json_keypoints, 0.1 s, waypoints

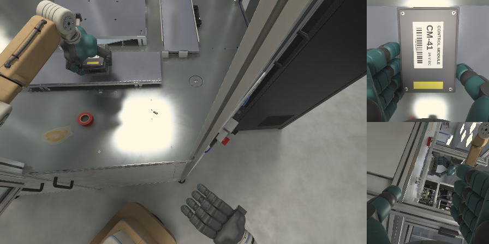R 473 -56 64, 1 100 -9, -24 9 97, 95, tips 0 -62 181, 43 58 184, 14 58 184, -14 58 184, -43 58 184. L 613 643 115, 20 18 -96, 71 -70 1, 92, tips 0 61 180, 43 -57 184, 14 -57 184, -14 -57 184, -43 -57 184. Camera 399 15 745, 36 21 -91, 64 -77 8
{"right": {"points": [472.0, -175.8, 74.5, 487.3, -61.2, 8.8, 459.4, -51.4, 119.7], "thumb": [0.0, -62.4, 180.5], "index": [42.7, 58.2, 183.7], "middle": [14.2, 58.2, 183.7], "ring": [-14.2, 58.2, 183.7], "little": [-42.7, 58.2, 183.7]}, "left": {"points": [589.5, 620.6, 230.6, 652.6, 603.3, 115.6, 573.2, 682.2, 114.6], "thumb": [0.0, 60.9, 180.1], "index": [42.7, -56.8, 183.8], "middle": [14.2, -56.9, 183.8], "ring": [-14.2, -56.9, 183.8], "little": [-42.7, -56.8, 183.8]}}

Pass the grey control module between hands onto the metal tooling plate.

{"right": {"points": [472.4, -176.2, 73.7, 487.2, -61.4, 8.1, 459.7, -51.9, 119.6], "index": [42.7, 58.6, 183.7], "middle": [14.2, 58.6, 183.7], "ring": [-14.2, 58.6, 183.7], "little": [-42.7, 58.6, 183.7]}, "left": {"points": [577.5, 638.4, 214.0, 635.7, 632.0, 98.5, 561.5, 695.0, 98.6], "thumb": [0.0, 36.4, 178.3], "index": [42.7, -45.1, 183.5], "middle": [14.2, -45.1, 183.5], "ring": [-14.2, -45.1, 183.5], "little": [-42.7, -45.1, 183.5]}}
